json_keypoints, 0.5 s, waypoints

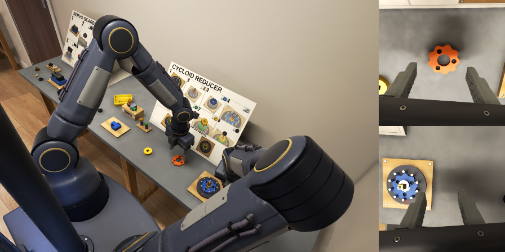R 433 -155 118, 28 7 -96, 25 -97 0, 45. L 438 104 56, 0 -1 -100, 1 -100 1, 70. Base. Camera -13 -326 809, 54 47 -70, 71 -70 8
{"right": {"points": [400.2, -163.2, 232.8, 425.3, -123.3, 117.8, 441.2, -185.8, 117.7]}, "left": {"points": [438.0, 105.3, 176.3, 438.0, 59.3, 56.6, 437.1, 149.7, 56.0]}, "base": [0.0, 0.0, 0.000]}

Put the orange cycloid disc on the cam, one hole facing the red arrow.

{"right": {"points": [400.2, -189.9, 230.0, 415.6, -137.5, 117.1, 453.2, -200.2, 116.8]}, "left": {"points": [438.4, 101.4, 169.0, 438.3, 57.0, 49.3, 437.4, 144.3, 48.8]}, "base": [0.0, -0.2, 0.000]}
